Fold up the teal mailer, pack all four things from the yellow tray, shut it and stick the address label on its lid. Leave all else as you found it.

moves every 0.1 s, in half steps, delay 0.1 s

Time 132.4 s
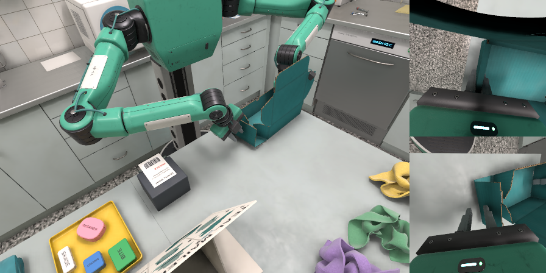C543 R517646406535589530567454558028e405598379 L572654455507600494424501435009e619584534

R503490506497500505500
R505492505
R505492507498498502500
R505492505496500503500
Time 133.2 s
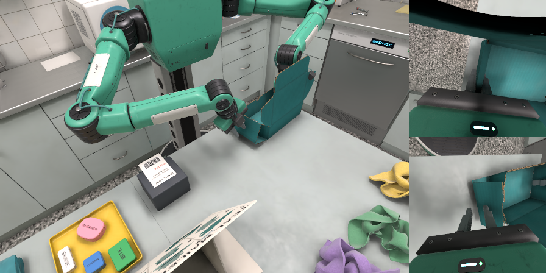C543 R519643407531591527569459560027e410595378 L572654455507600494424501435009e619584534

R500498502
hold
R498500500500500500490
R493510495
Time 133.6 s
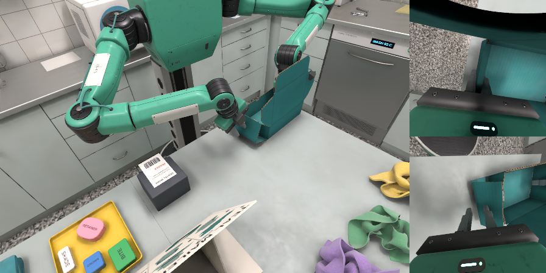C543 R519643408531591527569459559026e410595377 L572654455507600494424501435009e619584534

R486522490500500500490
R484528490
R489530494500500500495
R493532497
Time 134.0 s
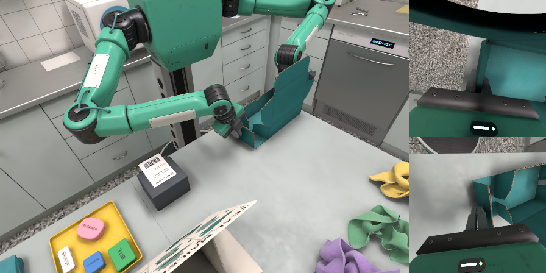C543 R517647406531591527569459559000e408597378 L572654455507600494424501435009e619584534

R498532498
R505526505
R510516511
R509504509
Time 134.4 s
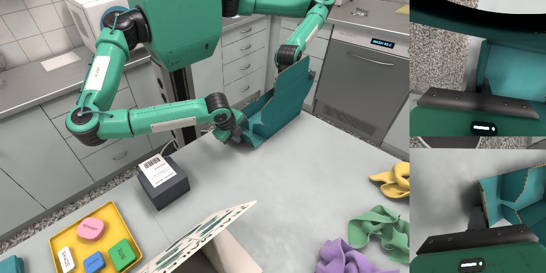C543 R517654406531591527569459560000e408600379 L572654455507600494424501435009e619584534

R507496505
R505492505
R503492506
hold
